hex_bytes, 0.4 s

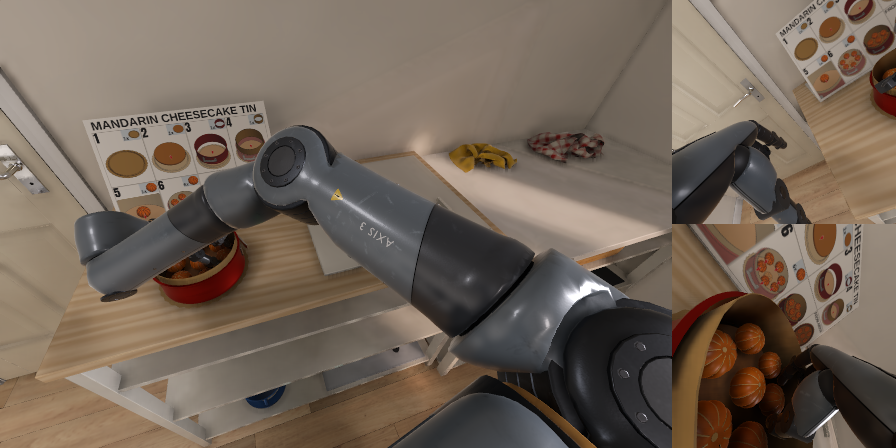R -259 464 407, 53 85 3, 11 -11 99, 25, tips 17 17 124, 26 75 125, 6 44 75, -13 40 67. L -577 362 190, 0 100 0, 47 0 -88, 66, tips 17 11 123, 28 -100 125, 6 -44 75, -13 -40 67. Base. Head -28 43. Camera 516, 0 68 73, 100 0 0

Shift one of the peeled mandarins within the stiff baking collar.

8167FA820800800800BF78008118008027E58008008008008008008008008008008008008004E2800800800800800800800800800800800800800800800800800
